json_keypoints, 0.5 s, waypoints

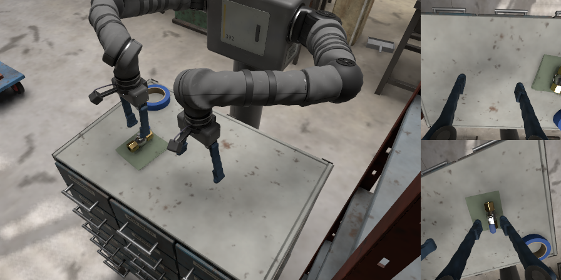R 593 -61 85, 1 0 -100, -18 -98 0, 44. L 605 165 90, 0 1 -100, -14 -99 -1, 120. Camera 1036 476 778, -56 -36 -75, -55 83 1
{"right": {"points": [592.7, -61.5, 204.7, 599.3, -29.9, 84.8, 587.5, -93.1, 84.7]}, "left": {"points": [605.3, 164.3, 210.0, 594.9, 95.6, 89.7, 615.0, 234.4, 90.4]}}

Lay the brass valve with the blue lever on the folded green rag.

{"right": {"points": [593.2, -61.0, 146.8, 599.3, -29.4, 26.8, 588.0, -92.7, 26.8]}, "left": {"points": [605.5, 164.2, 209.9, 595.1, 95.5, 89.6, 615.1, 234.2, 90.2]}}
